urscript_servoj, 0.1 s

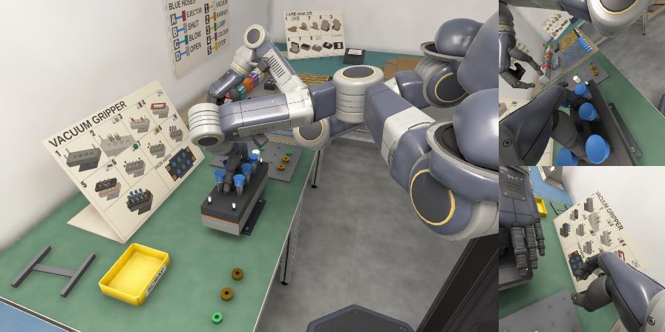R joints -14 64 39 72 -4 -107 -59, 613 -177 993, 0 0 -100, 71 71 0, 32, tips 15 23 124, 24 70 125, 7 70 126, -10 40 66, -21 39 60. L joints -54 89 99 81 -55 -96 -109, 493 -16 925, -4 -4 -100, -14 99 -4, 96, tips 5 15 121, 30 -80 129, 5 -153 102, -18 -145 98, -38 -123 85. Torso joints 557. Base. Camera 210 572 1411, 32 -75 -57, -92 -40 0
servoj([-0.2525, 1.1156, 0.6727, 1.2517, -0.0687, -1.8591, -1.0270]) # right
rq_move(169) # right
set_thumb([0.015, 0.023, 0.124]) # right
set_index([0.024, 0.070, 0.125]) # right
set_middle([0.007, 0.070, 0.126]) # right
set_ring([-0.010, 0.040, 0.066]) # right
set_little([-0.021, 0.039, 0.060]) # right
servoj([-0.9376, 1.5618, 1.7338, 1.4102, -0.9556, -1.6789, -1.9108]) # left
rq_move(0) # left
set_thumb([0.005, 0.015, 0.121]) # left
set_index([0.030, -0.080, 0.129]) # left
set_middle([0.005, -0.153, 0.102]) # left
set_ring([-0.018, -0.145, 0.098]) # left
set_little([-0.038, -0.123, 0.085]) # left
set_torso([0.557])
set_base([0.000, 0.000, 0.0000])

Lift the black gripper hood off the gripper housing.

servoj([-0.2521, 1.1157, 0.6727, 1.2497, -0.0687, -1.8577, -1.0270]) # right
set_thumb([0.015, 0.024, 0.124]) # right
set_middle([0.007, 0.071, 0.126]) # right
set_ring([-0.010, 0.040, 0.065]) # right
servoj([-0.9321, 1.5607, 1.7308, 1.4058, -0.9602, -1.6840, -1.9202]) # left
set_thumb([0.000, 0.016, 0.119]) # left
set_index([0.024, -0.085, 0.128]) # left
set_base([0.000, 0.000, -0.0001])
